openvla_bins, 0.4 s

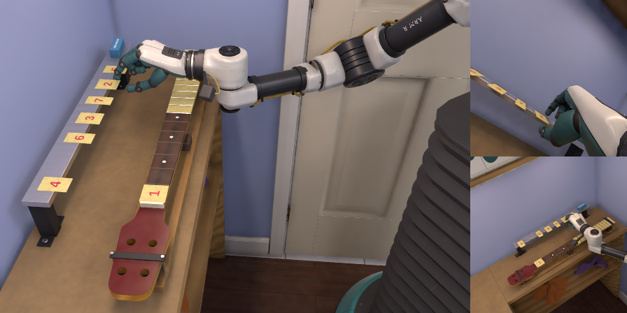R -229 -157 975, -79 42 46, -61 -63 -48, 10, tips 15 29 124, 15 64 125, 7 44 75, -10 40 66, -21 39 60. Base. Camera 617, 0 -75 -66

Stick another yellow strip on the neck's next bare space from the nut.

116 129 131 128 128 128 27 128 128 128 128 128 128 128 128 128 128 128 128 128 128 128 128 128 128
